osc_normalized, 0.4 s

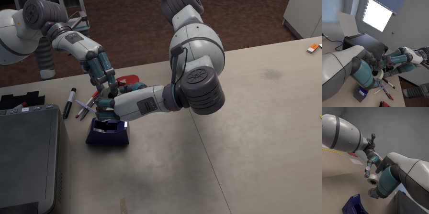R 582 177 223, 50 27 -82, 72 40 57, 42, tips 21 15 153, 21 101 155, 8 54 93. L 610 189 212, -75 -40 -53, -47 88 1, 44, tips 22 -24 153, 34 -89 155, 8 -88 154. Camera 1114 190 764, -62 16 -77, 24 97 1

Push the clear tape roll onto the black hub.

[-0.005, -0.005, -0.103, 0.004, -0.005, -0.004, 0.29, 0.000, 0.000, 0.000, 0.000, 0.000, 0.000, 0.000, 0.000, 0.000, 0.000, 0.000, 0.000, 0.000, 0.000, 0.000, 0.50, 0.000, 0.000, 0.000, 0.000, 0.000, 0.000, 0.000, 0.000, 0.000]
